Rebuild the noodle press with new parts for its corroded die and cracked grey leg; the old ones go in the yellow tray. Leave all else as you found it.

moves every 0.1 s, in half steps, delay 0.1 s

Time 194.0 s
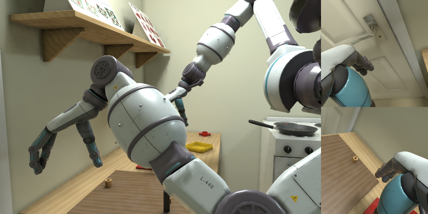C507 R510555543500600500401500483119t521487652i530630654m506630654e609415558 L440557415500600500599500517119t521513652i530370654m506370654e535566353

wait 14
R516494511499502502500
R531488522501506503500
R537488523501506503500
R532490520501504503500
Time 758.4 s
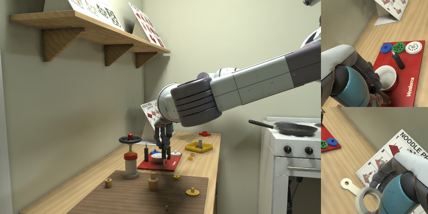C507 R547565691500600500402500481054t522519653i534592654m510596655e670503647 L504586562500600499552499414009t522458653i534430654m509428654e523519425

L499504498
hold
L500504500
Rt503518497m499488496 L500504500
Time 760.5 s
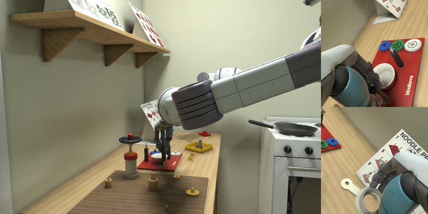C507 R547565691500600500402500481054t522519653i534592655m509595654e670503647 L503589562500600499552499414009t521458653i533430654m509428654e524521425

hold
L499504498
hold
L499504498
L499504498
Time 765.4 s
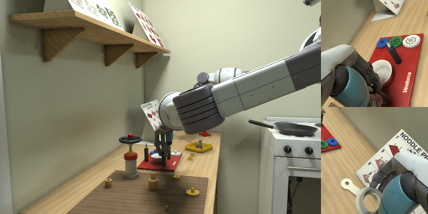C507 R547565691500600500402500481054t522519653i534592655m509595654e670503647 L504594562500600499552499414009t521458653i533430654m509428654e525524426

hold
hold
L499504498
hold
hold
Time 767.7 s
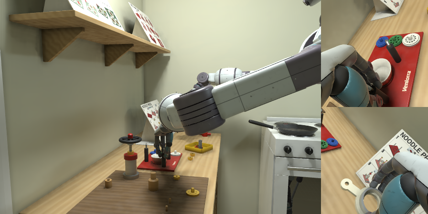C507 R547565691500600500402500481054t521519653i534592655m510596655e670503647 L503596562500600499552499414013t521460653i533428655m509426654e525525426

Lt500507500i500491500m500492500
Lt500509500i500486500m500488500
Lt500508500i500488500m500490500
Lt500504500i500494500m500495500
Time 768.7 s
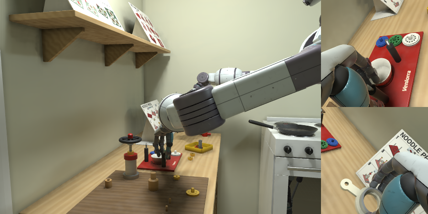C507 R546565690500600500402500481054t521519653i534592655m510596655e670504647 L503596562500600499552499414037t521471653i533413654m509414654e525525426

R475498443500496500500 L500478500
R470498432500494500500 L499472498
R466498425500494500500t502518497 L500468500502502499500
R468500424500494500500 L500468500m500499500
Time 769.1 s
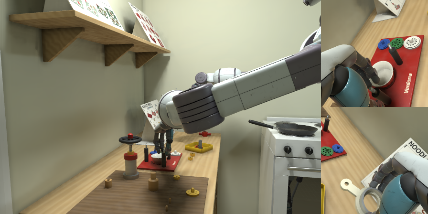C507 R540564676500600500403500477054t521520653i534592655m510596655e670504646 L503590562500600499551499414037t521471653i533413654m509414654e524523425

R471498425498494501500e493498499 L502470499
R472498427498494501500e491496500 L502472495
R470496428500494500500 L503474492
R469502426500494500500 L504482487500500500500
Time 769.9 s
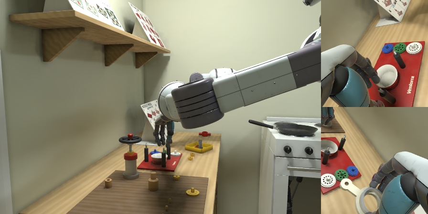C507 R527565645500600500405500469054t521520653i534592655m510596655e663507645 L505582557500600500553500415037t521471653i533413654m509413654e524519420

R469496426500494500500t503518498m499489497 L507494474500496500500e499492476
R467498422500494500500 L509496473500496500500e502496474
R467500422498494501500 L510498470500496500500
R468502424498494501500 L509500469499496498500
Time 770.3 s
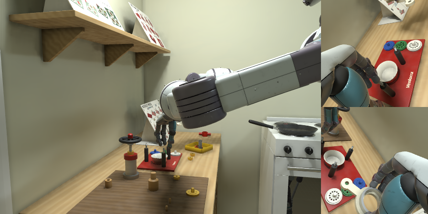C507 R521565631500600500406500465054t523520653i534592655m509596655e659507645 L506581553500600500555500417037t521471653i533413654m509413654e524518416

R467508427500494500500 L510500468499496498500
R465508428 L509498469500496500500
R466506430500496500500 L510498470500496500500
R466504430e458508488 L510500470500496500500
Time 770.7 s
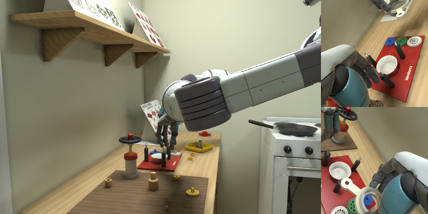C507 R514566613500600500408500462054t523520653i534592655m509596655e648511642 L508580545500600500558500419037t521471653i533413654m509413654e525519408

R468506429500496500500e458506488 L510500470500496500500
R468510429500496500500e459510485 L509502473500496500500
R468510429501496502500e457514482 L509502473499494498500
R468508429501496502500e457512482 L508502471
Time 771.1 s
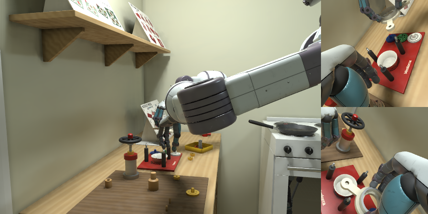C507 R507568598500600500409500459054t523520653i534592655m509596655e639513638 L510581539500600501561500421037t521471653i533413654m509413654e527519402

R469508426500494500500t500517497e454512481 L510504470500496500500
R469510426e453514479 L511508469500496500500
R471514434498496501500e459514476 L511508474500496500500
R476524445e466516477 L510508475498496501500
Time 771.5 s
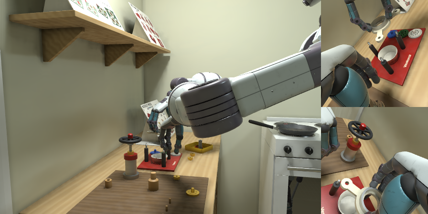C507 R501570584500600500410500457054t522520653i534592655m509596655e632515635 L512582534500600501563500422037t521471653i533413654m509413654e528520398

R485538467501498502500 L509510478498496501500
R495546487 L508510480
R502538499 L506504486499498498500
R503526501 L504502491
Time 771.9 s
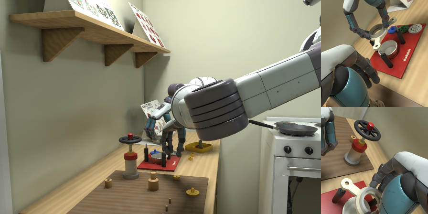C507 R498579578500600500410500456054t522520653i534592655m509596655e627520631 L514583529500600500565500424037t521471653i533413654m509413654e530520393

R500512500 L503502496500498500500
R500504500
hold
hold
L502500499
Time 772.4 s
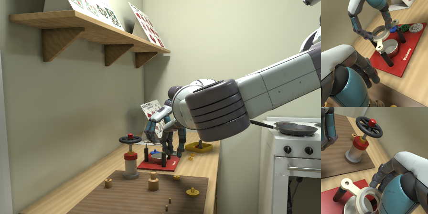C507 R498581578499600500410499456054t522520653i534592655m509596655e627521631 L514584528500600500566500424037t521471653i533413654m509413654e530520392

hold
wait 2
R500500500497500499500
R497502499496502500500
R497504499496502500500
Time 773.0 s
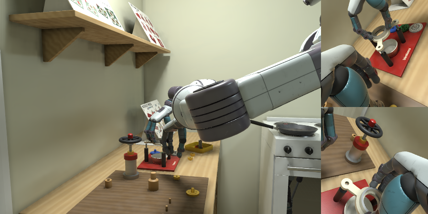C507 R498581578499600499410499456054t522520653i534592655m509596655e627521631 L514584528500600500565500424037t521471653i533413654m509413654e530520392

hold
R500502500
R500502500
R500504500
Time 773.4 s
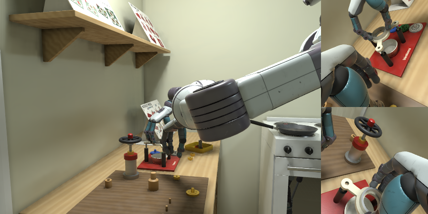C507 R498582578499600498410499456054t522520653i534592655m509596655e627521631 L514584528500600500565500424037t521471653i533413654m509413654e530520392

hold
R500502500
R499502498
hold
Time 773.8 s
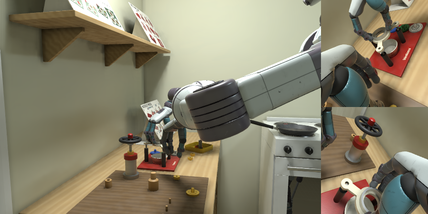C507 R498583578499600498410499456054t522520653i534592655m509596655e627522630 L514584528500600500565500424037t521471653i533413654m509413654e530520392

R501502497
hold
R502502499
R502502499
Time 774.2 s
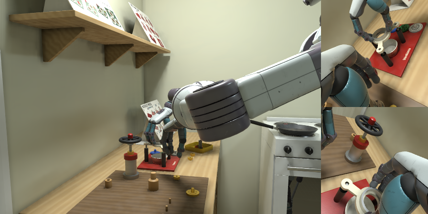C507 R498583578499600498410498457054t522520653i534592655m509595655e627522630 L514584528500600500565500424037t521471653i533413654m509413654e530520392

R502504499
R501504497
R499506498
R500506500
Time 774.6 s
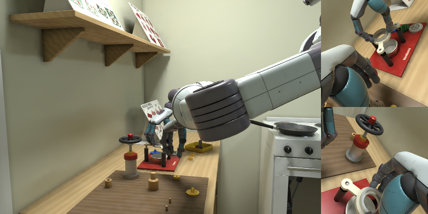C507 R498584578499600498410498457054t522520653i534592655m509595655e627523630 L514584528500600500565500424037t521471653i533413654m509413654e530520392

R500506500
R500506500
R500506500
R502506499
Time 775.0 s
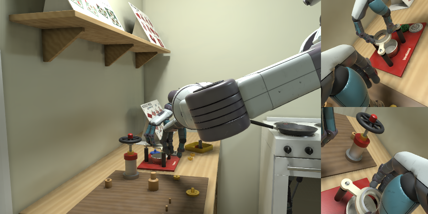C507 R498586578499600498410498456054t522520653i534592655m509595655e627523630 L514584528500600500565500424037t521471653i533413654m509413654e530520392

R500504500
R500504500
hold
R500500500
hold
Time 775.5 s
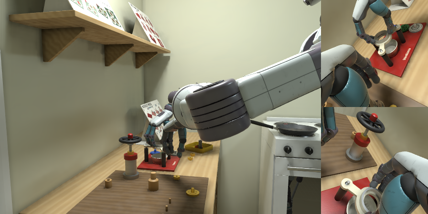C507 R498586578499600498410498456054t522520653i534592655m509595654e628524630 L514584528500600500565500424037t521471653i533413654m509413654e530520392

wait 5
R500498500
hold
hold
R499498503
hold
R500500500
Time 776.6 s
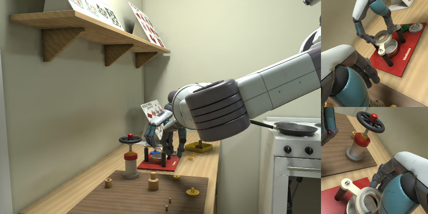C507 R498586579499600498410498456054t522520653i534592655m509595654e627524630 L514584528500600500565500424037t521471653i533413654m509413654e530520392

R502502499
R502504499
R500504500
hold
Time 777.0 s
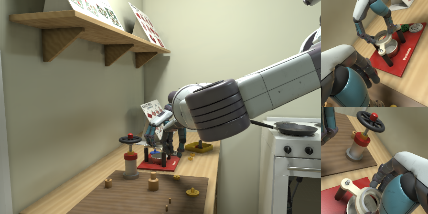C507 R498587579499600498410498456054t522520653i534592655m509595654e628524630 L514584528500600500565500424037t521471653i533413654m509413654e530520392

R500502500
hold
R502502499
R500502500
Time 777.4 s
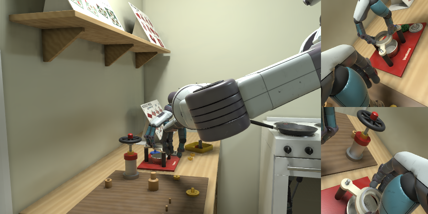C507 R498587579499600498410499456054t522520653i534592655m509595654e628524630 L514584528500600500565500424037t521471653i533413654m509413654e530520392

R500504500
hold
R500502500
hold
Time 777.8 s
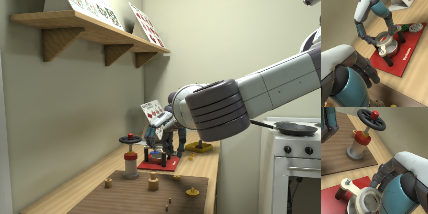C507 R498588579499600498410499456054t522520653i534592655m509595654e628524630 L514584528500600500565500424037t521471653i533413654m509413654e530520392

R501502497
R501502497
R500504500
R500504500
R500500500
hold
